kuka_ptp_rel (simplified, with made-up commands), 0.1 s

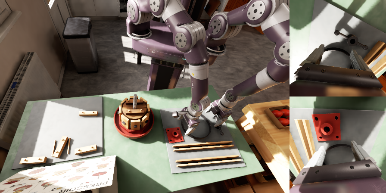R joints -50 60 41 49 0 30 -70, 348 158 60, 0 -1 -100, -87 -50 0, 84. L joints 35 46 46 102 0 -15 -94, 254 323 60, 0 0 -100, 87 50 0, 84. Torso joints 885. Base. Camera 744 -41 760, -60 -6 -80, -22 97 9

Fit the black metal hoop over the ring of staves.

R: PTP_REL {A1 0.09, A2 2.14, A3 -0.63, A4 -1.31, A5 0.27, A6 -0.41, A7 -0.54}
L: PTP_REL {A1 -0.01, A2 1.98, A3 -0.02, A4 -1.82, A5 0.01, A6 -0.05, A7 0.13}
